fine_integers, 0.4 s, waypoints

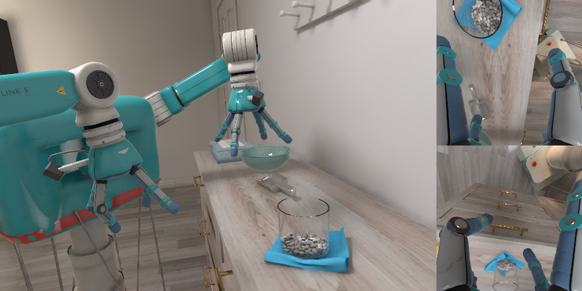R 384 -108 1018, 8 12 -99, -21 97 10, 64, tips 0 -39 123, 95 0 110, 0 39 123, -90 0 114. L 450 189 1080, 2 4 -100, 3 -100 -4, 126, tips 0 73 124, 92 0 112, 0 -73 123, -92 0 112. Camera 788 -381 1215, -59 78 -20, 80 59 -9
38380,-10810,101815,-3071,30236,1761,6435,0,-3890,12337,9488,0,10981,0,3885,12335,-9017,0,11369,44996,18864,108006,-30999,-512,-290,12610,0,7287,12357,9225,0,11200,0,-7306,12314,-9245,0,11183

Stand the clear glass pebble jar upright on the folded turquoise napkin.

done
